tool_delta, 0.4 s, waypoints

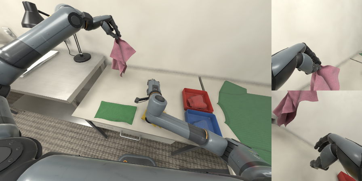R 89 459 400, -3 86 52, 19 -50 84, 41, tips 16 18 124, 26 76 125, 6 76 125, -13 41 67. L -97 191 550, 60 79 12, -38 42 -83, 0, tips 15 -37 124, 24 -49 125, 6 -49 124, -14 -43 56. Base. Head 6 50. Camera 1422, 0 77 64, 100 0 0

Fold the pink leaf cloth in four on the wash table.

R500500500500500500501t500500500i500500500m500501500r500500500 L500500500500500500501t505474489i499513495m500511494r500500500 B500500500
